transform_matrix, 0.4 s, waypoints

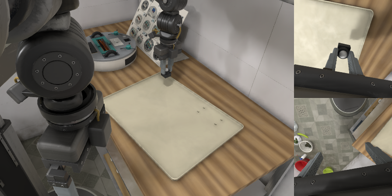R 349 -168 335, 0 0 -100, 0 100 0, 110. L 431 479 114, 0 -1 -100, 73 69 0, 26. Base. Camera 478 -370 668, -12 76 -64, 99 16 0
right matrix: -1.000 0.000 0.000 0.349 0.000 1.000 0.002 -0.168 0.000 0.002 -1.000 0.335; gripper: 0.110
left matrix: -0.686 0.727 0.003 0.431 0.727 0.686 -0.005 0.479 -0.006 -0.001 -1.000 0.114; gripper: 0.026
base: 0.000 0.000 0.000

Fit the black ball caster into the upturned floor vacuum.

right matrix: -1.000 0.000 0.001 0.349 0.000 1.000 0.002 -0.168 -0.001 0.002 -1.000 0.335
left matrix: -0.591 0.807 0.003 0.342 0.807 0.591 -0.006 0.607 -0.006 -0.001 -1.000 0.133; gripper: 0.000
